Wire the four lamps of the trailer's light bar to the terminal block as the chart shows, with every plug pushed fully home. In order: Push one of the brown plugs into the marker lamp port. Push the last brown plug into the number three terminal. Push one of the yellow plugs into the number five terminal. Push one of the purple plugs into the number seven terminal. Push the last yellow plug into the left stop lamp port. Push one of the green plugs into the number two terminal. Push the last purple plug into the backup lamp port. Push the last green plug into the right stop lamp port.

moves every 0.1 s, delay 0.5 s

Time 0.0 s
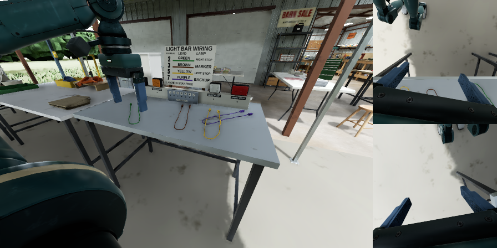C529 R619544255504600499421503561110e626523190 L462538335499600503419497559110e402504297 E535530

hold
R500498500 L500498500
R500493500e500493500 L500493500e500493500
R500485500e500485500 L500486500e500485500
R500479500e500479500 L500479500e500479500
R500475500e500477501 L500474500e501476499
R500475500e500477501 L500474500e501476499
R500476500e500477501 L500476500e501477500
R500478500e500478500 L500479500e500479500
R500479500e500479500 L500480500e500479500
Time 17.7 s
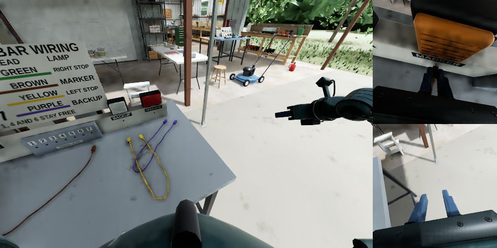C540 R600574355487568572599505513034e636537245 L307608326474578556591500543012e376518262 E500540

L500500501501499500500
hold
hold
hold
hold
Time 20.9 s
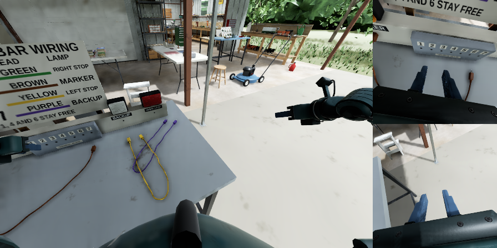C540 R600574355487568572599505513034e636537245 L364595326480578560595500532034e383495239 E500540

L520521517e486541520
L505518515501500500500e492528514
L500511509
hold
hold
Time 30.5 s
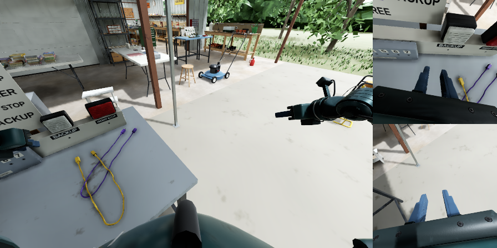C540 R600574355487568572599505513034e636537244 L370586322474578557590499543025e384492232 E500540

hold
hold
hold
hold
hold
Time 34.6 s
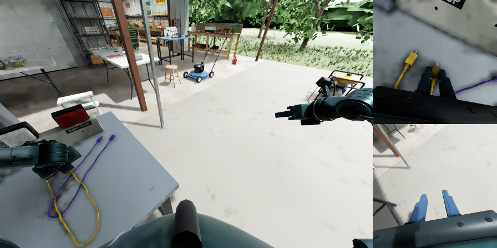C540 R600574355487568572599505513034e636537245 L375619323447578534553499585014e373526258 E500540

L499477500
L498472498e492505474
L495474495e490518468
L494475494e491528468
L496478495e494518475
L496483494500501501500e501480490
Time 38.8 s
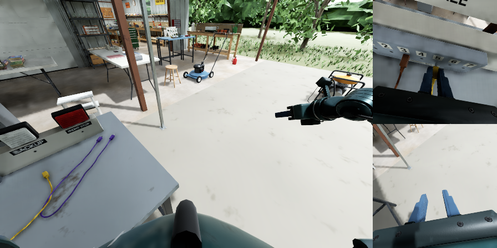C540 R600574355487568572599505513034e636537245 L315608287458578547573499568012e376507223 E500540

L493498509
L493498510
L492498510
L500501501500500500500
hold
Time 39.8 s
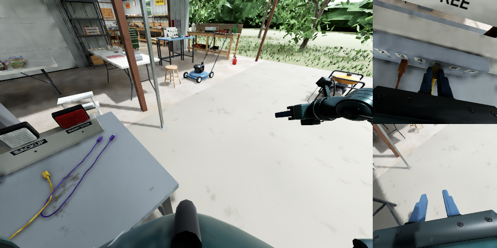C540 R600574355487568572599505513034e636538245 L313608289459579545573499568012e376506230 E500540

L500501501
hold
hold
L501501500500500500514
L501501500500500500513
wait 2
L503495498
L509485494
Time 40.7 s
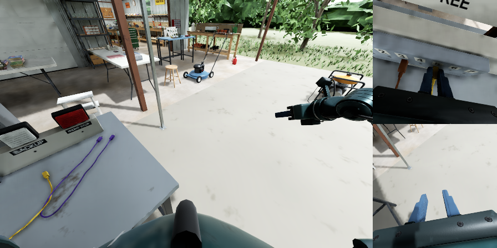C540 R600574355487568572599505513034e636537245 L313608289458579545573499569012e376506229 E500540

L519477496
L532474503500501500500
L541479516500504499500
L544487529500509500500
L545493537500514500509
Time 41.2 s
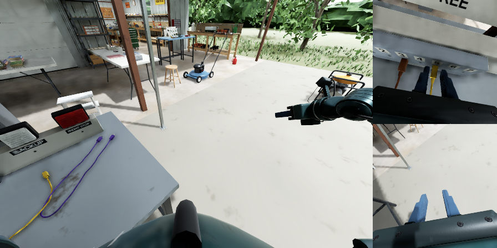C540 R600574355487568572599505513034e636537245 L314607288458579545573500569025e376505228 E500540

L545493540500518500500
L546494539501520500500
L547496539501521500500
L548499538501521499500
L549501538501521499500
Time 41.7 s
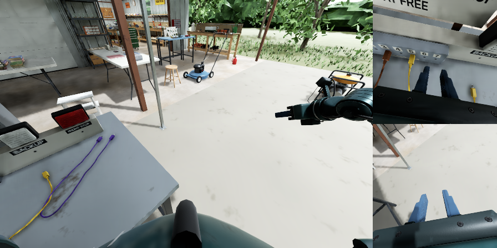C540 R600574355487568572599505513034e636537245 L334597296462579549579500562025e383494225 E500540

L549502539501521500500
L548502540501521500500
L548504541501519500500
L547507542500516499500
L542512541500511499500
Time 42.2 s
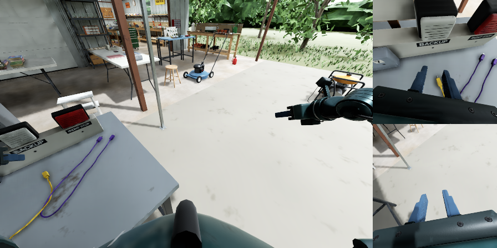C540 R600574355487568572599505513034e636537245 L360595317483578560596499529034e384492232 E500540

L534518539e496523536
L522522532501501500500e493527529
L508521522e494525522
L501514514e495517512
L498507506
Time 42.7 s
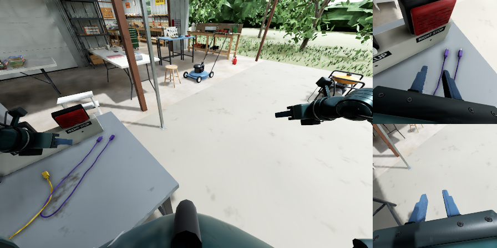C540 R600574355487568572599505513034e636537245 L386597338504578562600499495034e384495249 E500540

hold
hold
hold
L499504503
L498510506500501500500
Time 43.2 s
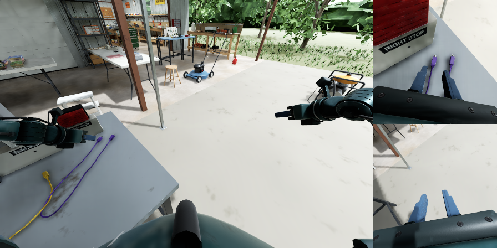C540 R600574355487568572599505513034e636538245 L394607351505578562600499493034e383506263 E500540

L498517511500503500500
L498520515500503500500
L499521516500502500500
L500518514
L501513510
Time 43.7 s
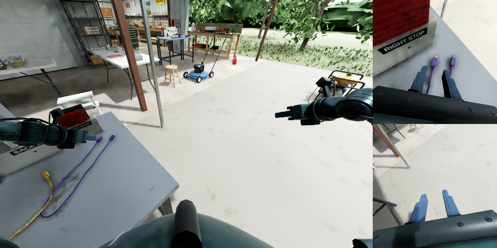C540 R600574355487568572599505513034e636538245 L394608352505578563600499493034e382507264 E500540

L501508507
L500504504
hold
hold
L500501500500501500466
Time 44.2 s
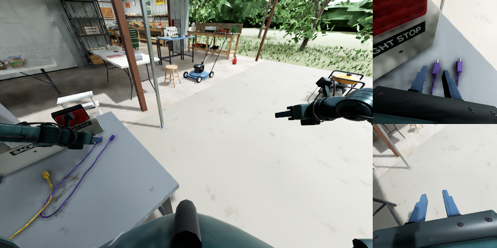C540 R600574355487568572599505513034e636537245 L393618359508578562599499489034e382516272 E500540

hold
hold
hold
hold
hold
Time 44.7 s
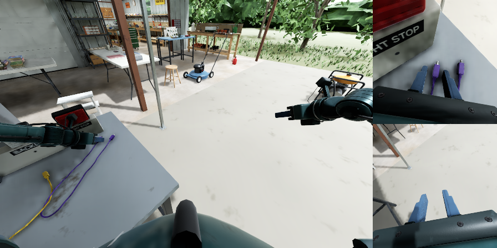C540 R600574355487568572599505513034e636537245 L394620361508578562599499489033e382519273 E500540

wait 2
L500489499
L500477498
L499463497
L496457491
L489456484
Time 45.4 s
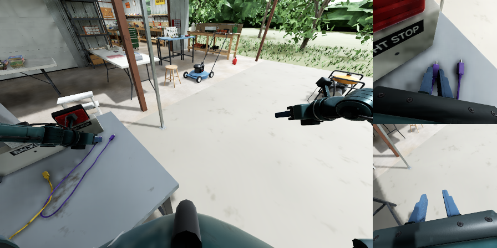C540 R600574355487568572599505513034e636538245 L394620361508578562599499489012e382519273 E500540

L483459476
L478467468
L474474462500499500500
L472480457500495500500
L470483455500490500500
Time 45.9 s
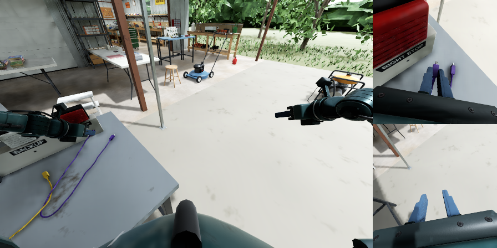C540 R600574355487568572599505513034e636537245 L392604358508578563599499488012e387505270 E500540

L469487455499485500500
L468492455499481500500
L467499455499478500500
L466505455499477500500
L467511456499477500500
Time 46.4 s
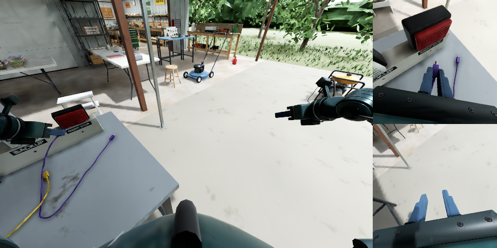C540 R600574355487568572599505513034e636537245 L379588339505577563600499494012e389490252 E500540

L469515457500478501500e489515465
L470519457500478501500e486521464
L470522458499478500500e487523470
L468526462499480500500
L466529468500484500500
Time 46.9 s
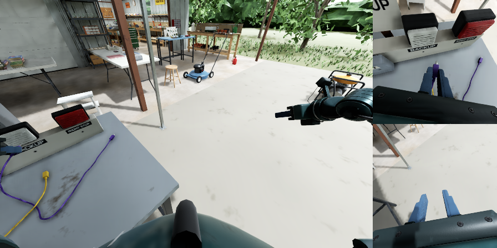C540 R600574355487568572599505513034e636537245 L361586315482578560595498530012e390485233 E500540

L467530486500490500500
L471528504
L478520514
L484510515
L491502510500499501500
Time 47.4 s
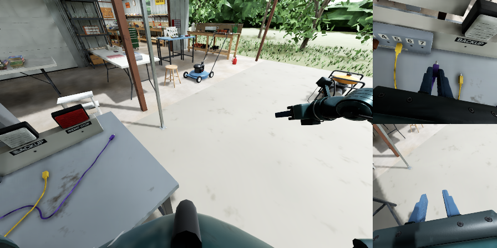C540 R600574355487568572599505513034e636537245 L343598293461578549577499563012e384496217 E500540

L497500504
L500500501500500500500
hold
hold
hold
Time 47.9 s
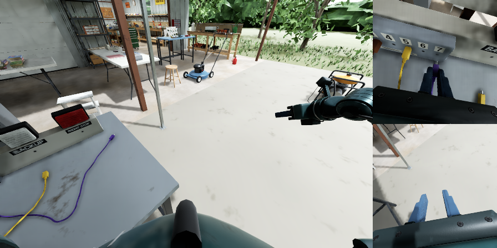C540 R600574355487568572599505513034e636537245 L330608296458578547573499568012e376507221 E500540

L498499499
L496500499
L496500500
L497500501
L496500503
L496500504
L495500504
